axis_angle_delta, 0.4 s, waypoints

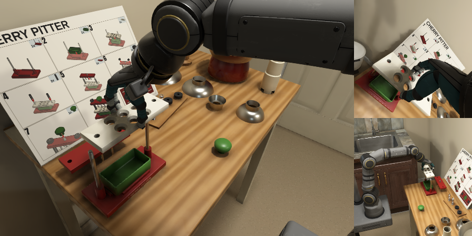R 500 76 184, -1 0 -100, 100 -1 -1, 52, tips 13 8 105, 20 72 105, 6 73 105. Base. Camera 230 303 456, 45 -64 -62, -79 -61 5

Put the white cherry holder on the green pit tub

position: 0.9 1.5 -0.2; rotation: 0.44 -0.27 0.85 0.6; gripper: 3.7; thumb: 0.1 2.3 -0.3; index: -0.1 -1.3 -0.1; middle: 0.0 -1.2 -0.2
base: 0.0 0.0 0.0
